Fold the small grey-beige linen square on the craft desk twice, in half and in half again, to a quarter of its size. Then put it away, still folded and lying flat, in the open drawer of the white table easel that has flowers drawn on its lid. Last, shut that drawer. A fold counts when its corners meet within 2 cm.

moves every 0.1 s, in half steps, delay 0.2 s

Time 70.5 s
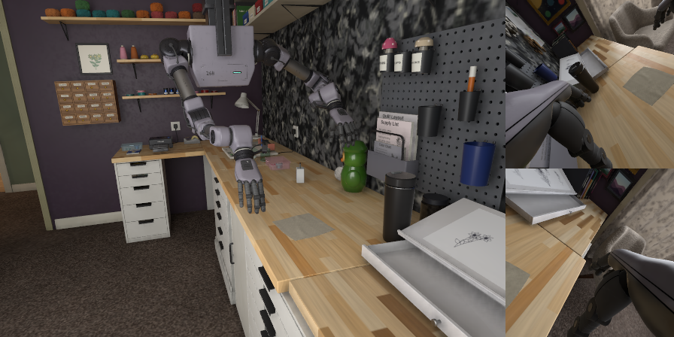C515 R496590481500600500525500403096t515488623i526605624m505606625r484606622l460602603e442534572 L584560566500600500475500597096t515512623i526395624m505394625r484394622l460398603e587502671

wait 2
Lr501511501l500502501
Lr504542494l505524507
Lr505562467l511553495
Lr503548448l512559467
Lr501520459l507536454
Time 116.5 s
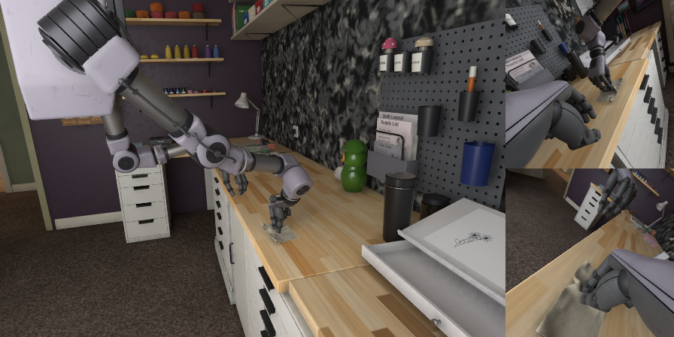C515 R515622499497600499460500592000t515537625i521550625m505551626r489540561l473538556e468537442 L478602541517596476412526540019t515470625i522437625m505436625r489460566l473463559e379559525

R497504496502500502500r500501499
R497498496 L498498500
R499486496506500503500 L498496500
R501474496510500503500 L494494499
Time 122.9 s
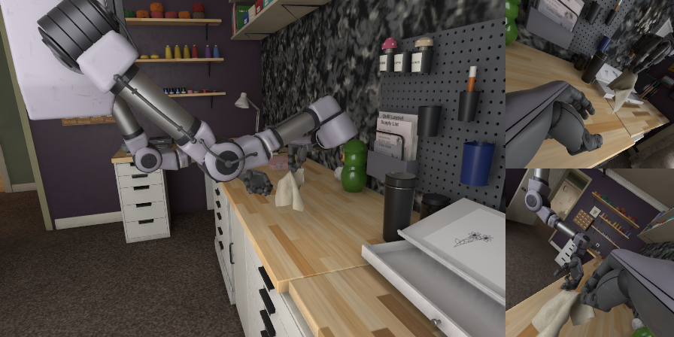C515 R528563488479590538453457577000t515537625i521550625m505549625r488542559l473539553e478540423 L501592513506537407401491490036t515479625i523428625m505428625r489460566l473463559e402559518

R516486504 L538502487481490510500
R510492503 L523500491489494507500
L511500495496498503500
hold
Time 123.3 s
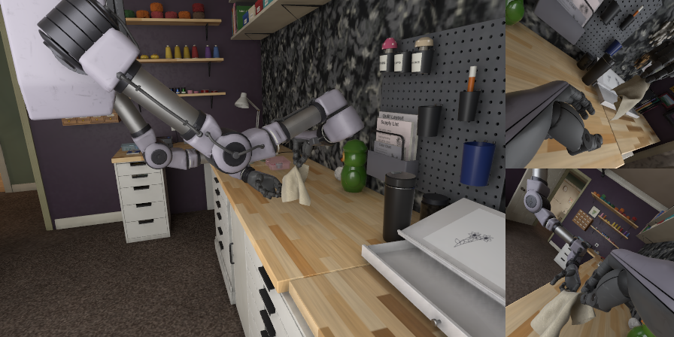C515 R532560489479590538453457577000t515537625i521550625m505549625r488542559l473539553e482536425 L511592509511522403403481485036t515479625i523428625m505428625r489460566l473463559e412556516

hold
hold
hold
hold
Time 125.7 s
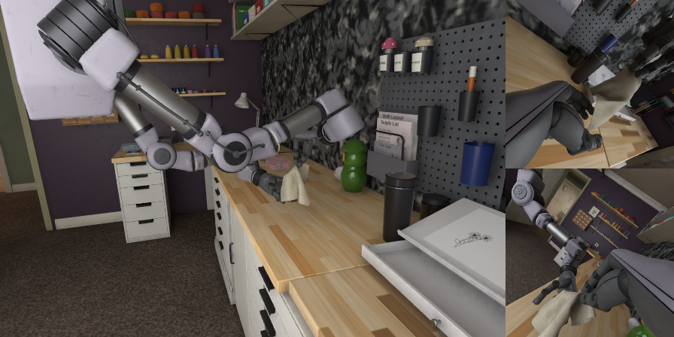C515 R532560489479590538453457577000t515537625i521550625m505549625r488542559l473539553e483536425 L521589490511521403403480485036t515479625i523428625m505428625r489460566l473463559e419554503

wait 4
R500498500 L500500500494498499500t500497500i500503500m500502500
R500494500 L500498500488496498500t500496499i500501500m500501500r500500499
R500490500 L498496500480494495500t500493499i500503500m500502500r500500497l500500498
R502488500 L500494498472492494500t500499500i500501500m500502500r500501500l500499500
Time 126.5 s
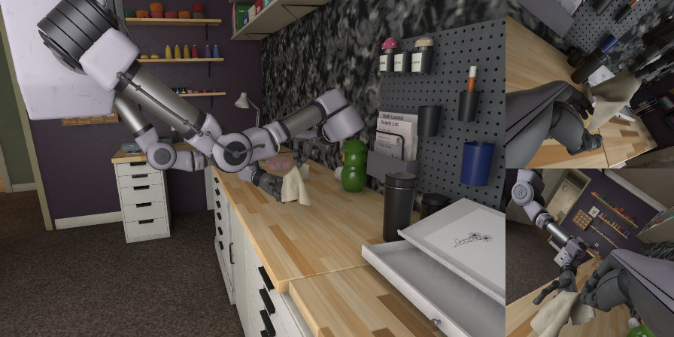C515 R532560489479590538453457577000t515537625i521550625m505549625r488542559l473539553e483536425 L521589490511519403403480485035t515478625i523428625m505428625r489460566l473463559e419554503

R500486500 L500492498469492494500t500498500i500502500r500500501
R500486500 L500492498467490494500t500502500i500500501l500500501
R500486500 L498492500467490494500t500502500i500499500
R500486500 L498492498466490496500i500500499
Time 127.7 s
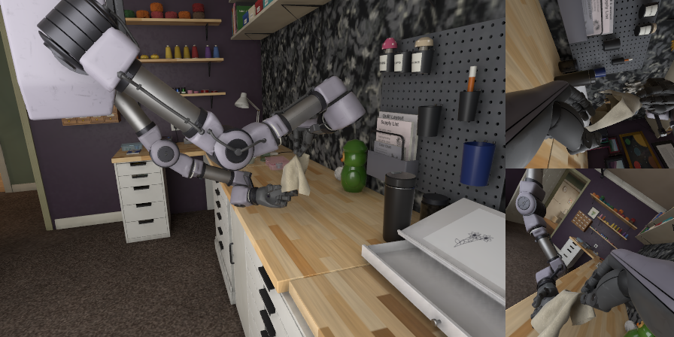C515 R532552489479590538453457577000t515537625i521550625m505549625r488542559l473539553e484535425 L522582489527455415404480480030t515476624i522431625m505431625r489460566l473462559e420553508

L500500500500500500500
Lt500499500m500501500
Lt500496500i500503500m500504500
hold
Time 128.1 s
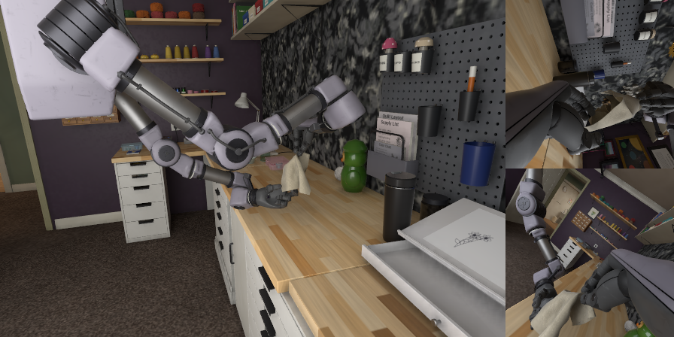C515 R532551489479590538453457577000t515537625i521550625m505549625r488542559l473539553e484535425 L522582489528452417404480479030t515476624i522431625m505431625r489460566l473462559e422553509

Lt500497500i500503500m500504500
Lt500497500i500503500m500504500
Lt500497500i500503500m500504500
Lt500497500i500503500m500504500
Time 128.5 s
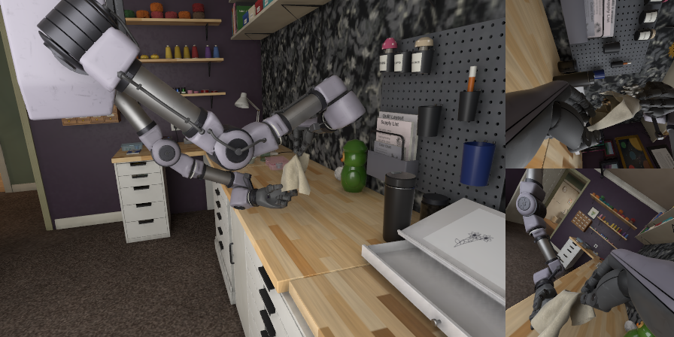C515 R532551489479590538453457577000t515537625i521550625m505549625r488542559l473539553e484535425 L522582489528452417404480480023t515472624i522434625m505435625r489460566l473462559e422553509

Lt500497500i500503500m500504500
Lt500497500i500503500m500504500
Lt500497500i500504500m500505500
Lt500497500i500504500m500505500
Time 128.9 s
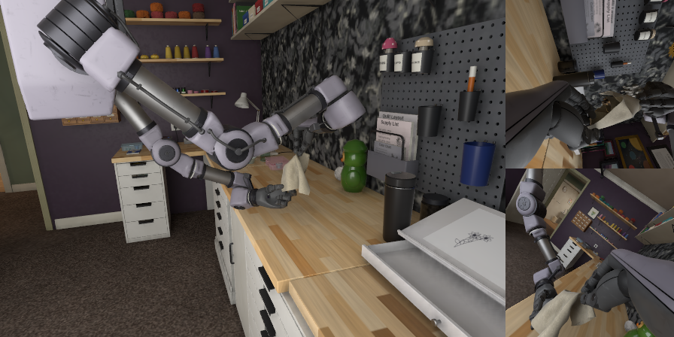C515 R532551489479590538453457577000t515537625i521550625m505549625r488542559l473539553e484535425 L522582489528452417404480480014t515468624i522437625m505440625r489460566l473462559e422553509

Lt500497500i500504500m500505500
Lt500497500i500504500m500505500
Lt500497500i500504500m500504500
Lt499497500i500504500m500505500
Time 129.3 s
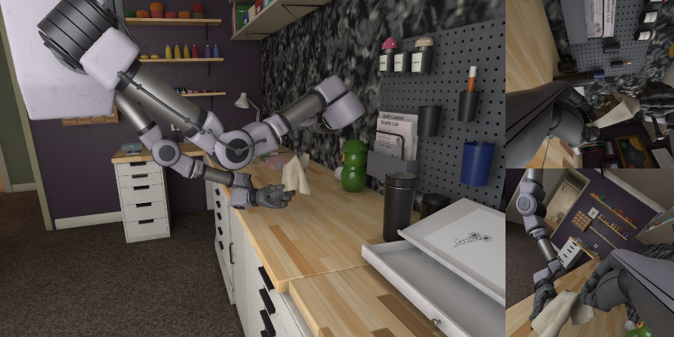C515 R532551489479590538453457577000t515537625i521550625m505549625r488542559l473539553e484535425 L522582489528452417404480480005t515465624i521442625m505446625r489460566l473462559e422553509

Lt499496500i500504500m500504500
Lt500496500i500504500m500503500
Lt500495500i500505500
Lt500494500i500505499
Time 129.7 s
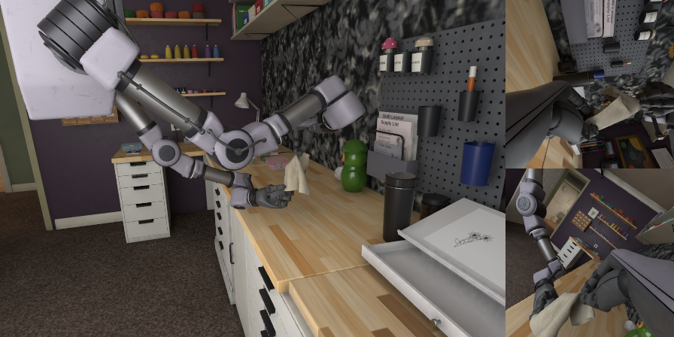C515 R532551489479590538453457577000t515537625i521550625m505549625r488542559l473539553e484535425 L522582489528452417404480480000t515462624i521447625m505451626r489460566l473462559e422553509

Lt500492500
Lt501494498m500504498
Lt501489496i499507498m500506497r500500498l500500498
Lr500500497
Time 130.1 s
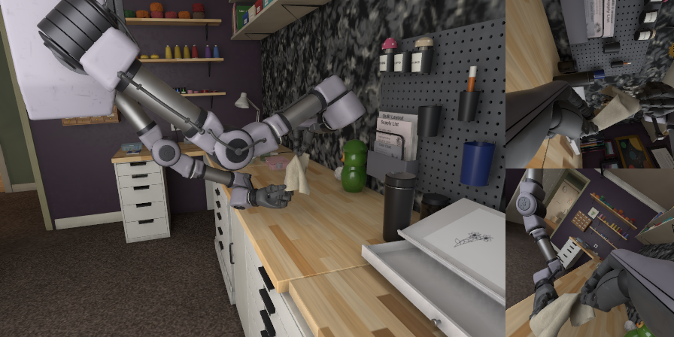C515 R532551489479590538453457577000t515537625i521550625m505549625r488542559l473539553e484535425 L522582489528452417404480480000t514461626i521449626m505451627r489460566l473462559e422553509

Lr500500497l500500497
Lr500500497
Lr500500497l500500498
Ll500499498
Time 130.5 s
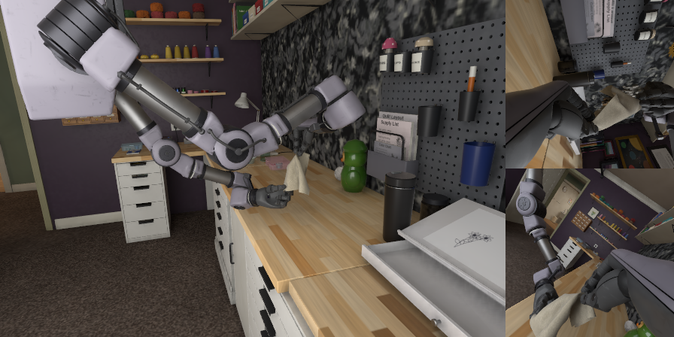C515 R532551489479590538453457577000t515537625i521550625m505549625r488542559l473539553e484535425 L522582489528452417404480480000t514461626i521450626m505452626r489460563l473462557e422553509

Lr500499498
R500502502 L497498506506500501500l500499498
R501504504 L496498516512502502500
R501506508 L494498528520502503500
R501508510 L495494540526502501500
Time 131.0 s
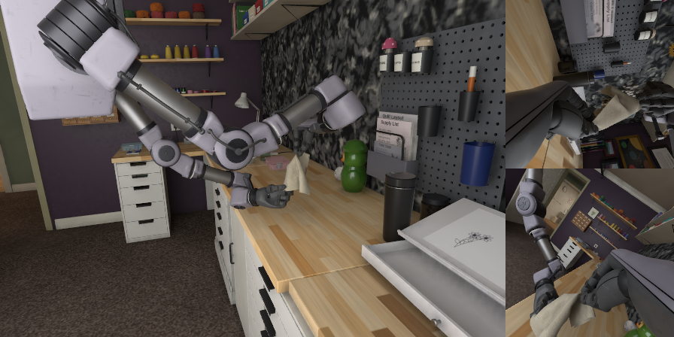C515 R532551490479590538453457577000t515537625i521550625m505549625r488542559l473539553e484535425 L522581490528453416404480479000t514461626i521450626m505452626r488459559l473461554e421553508

R500510512 L494492544532504502500
R500510512 L492494543534504504500
R502510512 L494492544534504504500
R502512512 L492492545534504504500
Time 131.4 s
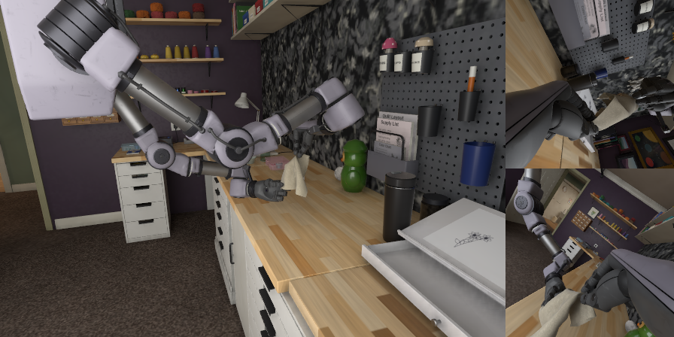C515 R532553492479590538453457577000t515537625i521550625m505549625r488542559l473539553e484534426 L520581497526470408404482478000t514461626i521450626m505452626r488459559l473461553e416555511

R500512512 L494488544534504502500
R500510512 L495486540534504502500
R500512512 L495484536534504502500
R500512512 L495482536536504505500
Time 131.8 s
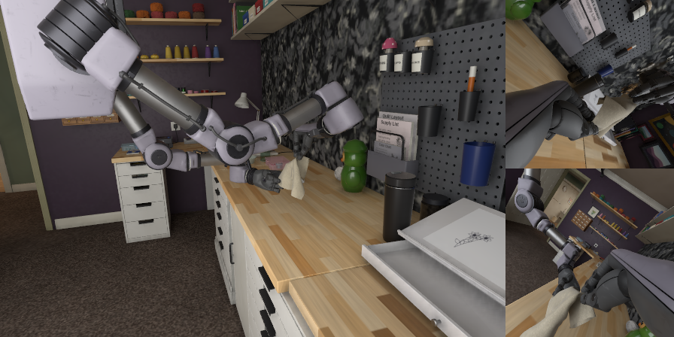C515 R532556494479590538453457577000t515537625i521550625m505549625r488542559l473539553e484533428 L519580506524495403404485477000t514461626i521450626m505452626r488459559l473461553e412556514

R501512510 L495482536534504504500
R503510510 L496482534534504502500
R502510512 L496482532534504502500
R500510512 L498480530534504504500
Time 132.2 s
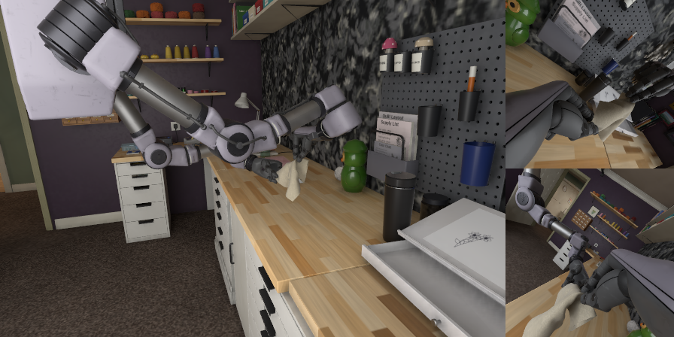C515 R532558497479590538453457577000t515537625i521550625m505549625r488542559l473539553e484532430 L517578514521521405404488476000t514461626i521450626m505452626r488459559l473461553e411556517

R500512512 L499478526534504504500
R502512512 L501474522536504503500
R502512512 L501474522536504503500
R500510512 L501474522534504504500
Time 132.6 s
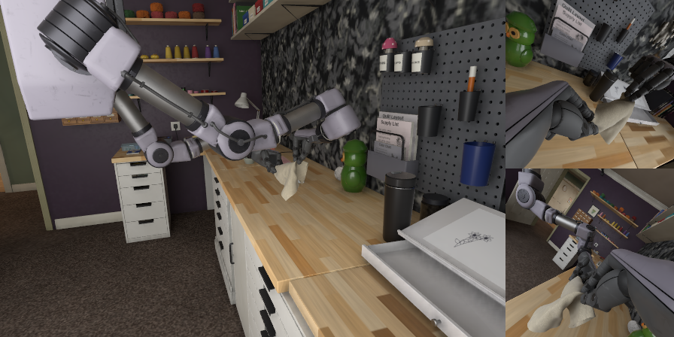C515 R533561499479590538453456577000t515537625i521550625m505549625r488542559l473539553e484530431 L517575521518545413403492476000t514461626i521450626m505452626r488459559l473461553e413555518

R500510512 L501474520534504504500
R502512512 L502474516534504504500
R503512510 L504474513534506504500
R500510512 L505474511536506505500
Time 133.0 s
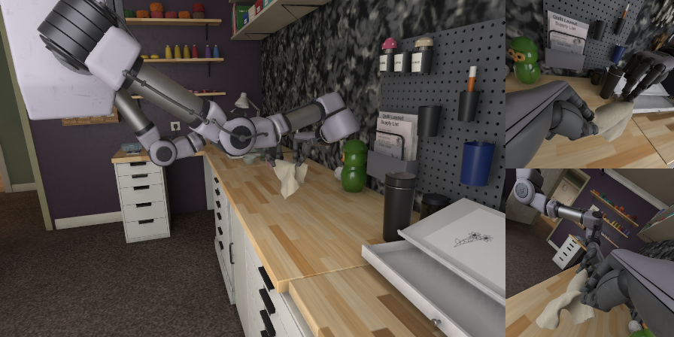C515 R533563502479590538453456577000t515537625i521550625m505549625r488542559l473539553e485528433 L517570527514567427403495477000t514461626i521450626m505452626r488459559l473461553e417553516

R500510512 L507472507536504503500
R500512512 L505474507536504503500
R501512510 L505474507534504504500
R503510510 L505476505530504504500
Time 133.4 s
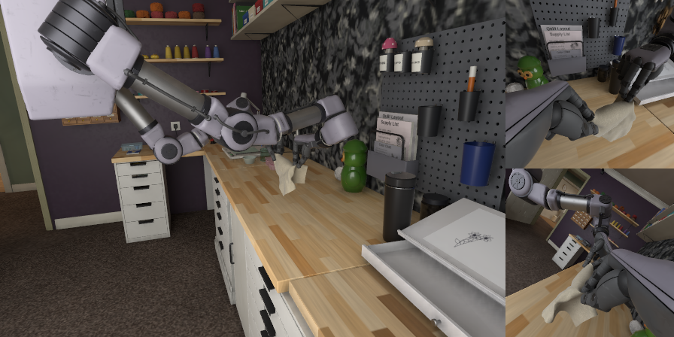C515 R533565505479590538453456577000t515537625i521550625m505549625r488542559l473539553e486525435 L517565530510583446402499479000t514461626i521450626m505452626r488459559l473461553e423551511

R503508508 L506482503524504503500
R501504506 L504490502516502502500
hold
L500498500
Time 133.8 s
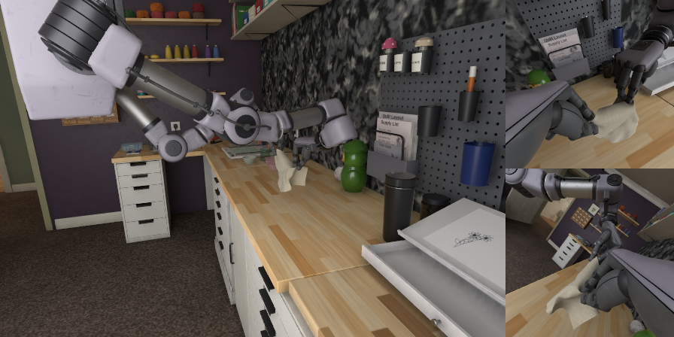C515 R534568507479590538453456577000t515537625i521550625m505549625r488542559l473539553e488522436 L518560532507593465402500482000t514461626i521450626m505452626r488459559l473461553e429548505

hold
hold
hold
hold
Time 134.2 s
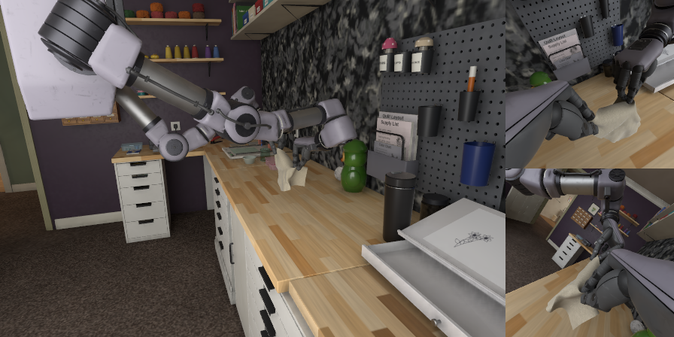C515 R534568507479590538453457577000t515537625i521550625m505549625r488542559l473539553e488522437 L518560532506594468402501482000t514461626i521450626m505452626r488459559l473461553e430548504

hold
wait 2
Rt501508497i500496498m500499499
Rt500500499i500505501m500507501r500499502l500500502
Rt500490500i501513501m500518501r500499505l500499505
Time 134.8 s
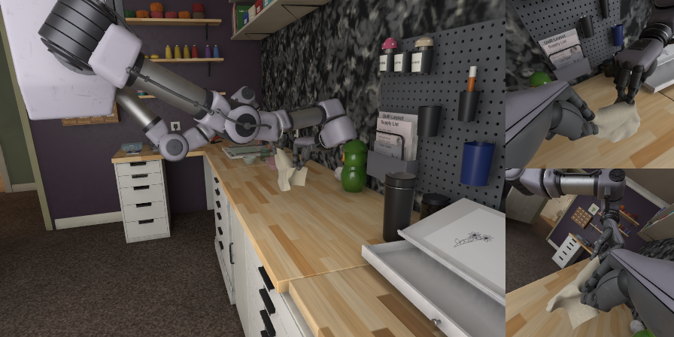C515 R534568507479590538453457577000t515537625i521550625m505549625r488542559l473539553e488522437 L518560532506594468402501482000t514461626i521450626m505452626r488459559l473461553e430548504

Rt500485499i502523501m500522500r500499507l500499506
hold
Ri501511499
hold
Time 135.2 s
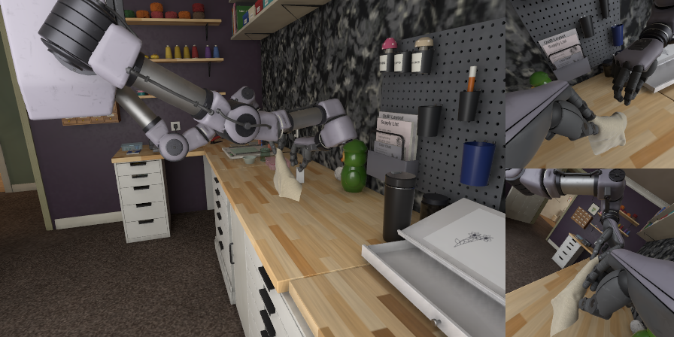C515 R534568507479590538453457577026t515526625i522566626m505568625r489540565l473538559e488522437 L518560532506594468402501482000t514461626i521450626m505452626r488459559l473461553e430548504

hold
hold
hold
hold
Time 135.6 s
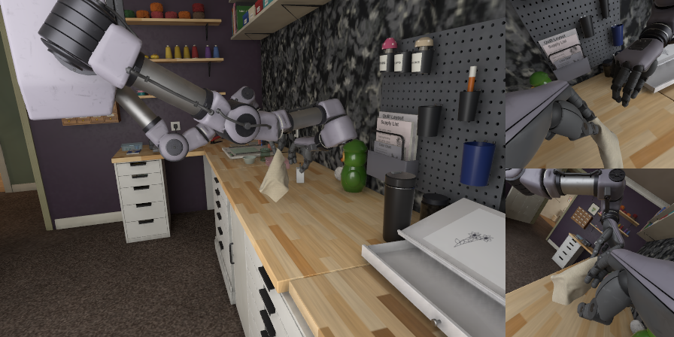C515 R534568507479590538453457577036t514521624i523572626m505572625r489540566l473538560e488522437 L518560532506594468402501482000t514461626i521450626m505452626r488459559l473461553e430548504

R500500498
hold
R501502496
R503502494501502504500
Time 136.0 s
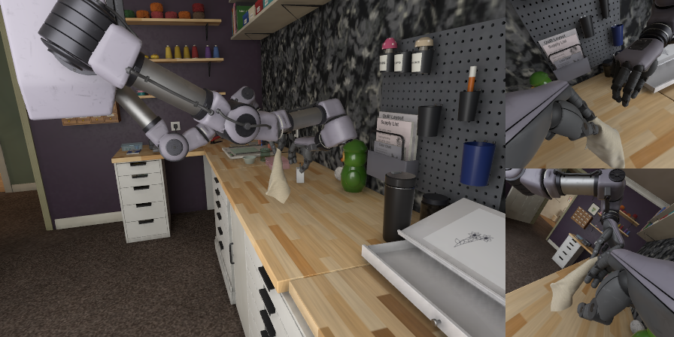C515 R534568507479590538453457577036t514521624i523572626m505572625r489540566l473538560e488522436 L518560532506594468402501482000t514461626i521450626m505452626r488459559l473461553e430548504

R508504487501508510500
R513506479500512516500
R514508472501516524500
R516508468502520529500
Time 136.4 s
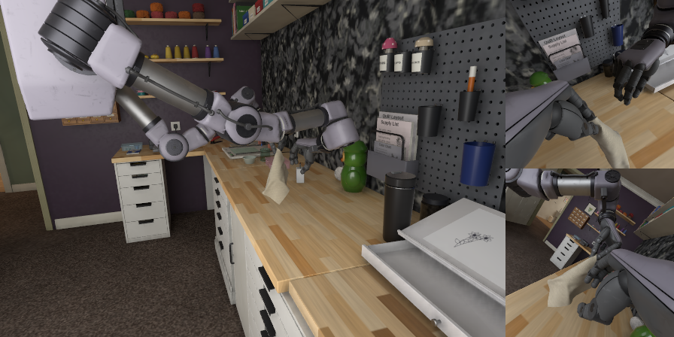C515 R535568505476589539458454578036t514521624i523572626m505572625r489540566l473538560e488522435 L518560532506594468402501482000t514461626i521450626m505452626r488459559l473461553e430548504

R516512468502522531500
R514514472502520529500
R509516479502520529500 L500500500502500500500
R504518486500520530500
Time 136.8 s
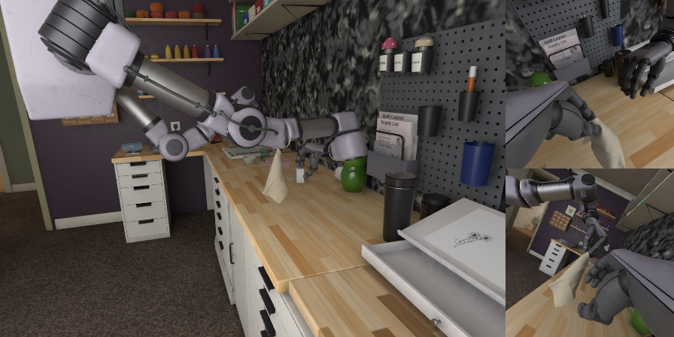C515 R537570499464582544480447582036t514521624i523572626m505572625r489540566l473538560e491523429 L518560532506594468402501482000t514461626i521450626m505452626r488459559l473461553e430548504

R497522492500520530500
R497522496502520529500
R497524496502522529500
R497524494500522528500
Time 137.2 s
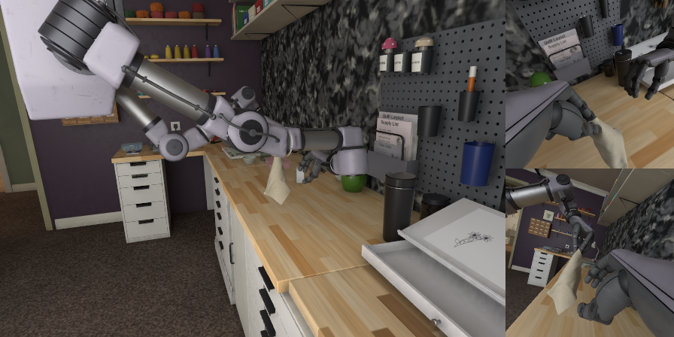C515 R538574496454573551504445583036t514521624i523572626m505572625r489540566l473538560e492525424 L519560532506595468402501482000t514461626i521450626m505452626r488459559l473461553e430548504

R495522493500520528500
R495522495502520529500
R495522495502522531500
R495524495502520529500
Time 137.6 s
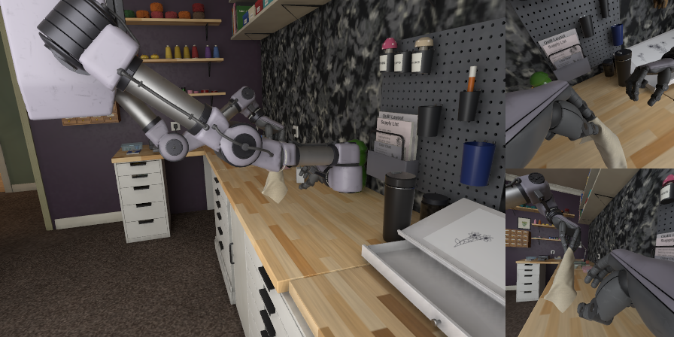C515 R536578495448562559529448580036t514521624i523572626m505572625r489540566l473538560e488532421 L518560532506595469402501482000t514461626i521450626m505452626r488459559l473461553e430548504

R495524495502520529500
R495522495500520528500
R495522495500522528500
R493524495502522529500
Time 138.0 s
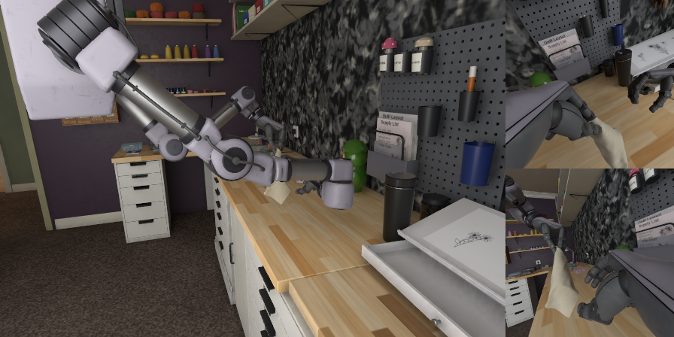C515 R535583495446549568551455573036t514521624i523572626m505572625r489540566l473538560e483538417 L519560532506595469402501482000t514461626i521450626m505452626r488459559l473461553e430548504

R495524495502522529500
R495522495502522531500
R493522495502520531500
R493524495502520531500
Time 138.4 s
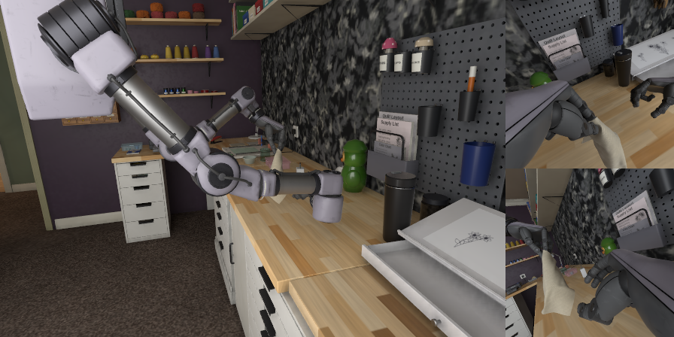C515 R534587494448537577571468563036t514521624i523572626m505572625r489540566l473538560e476546414 L518560532506595469402501482000t514461626i521450626m505452626r488459559l473461553e430548504

R493522495500520528500
R493522495500520528500
R492522497500520528500
R494518497501518524500
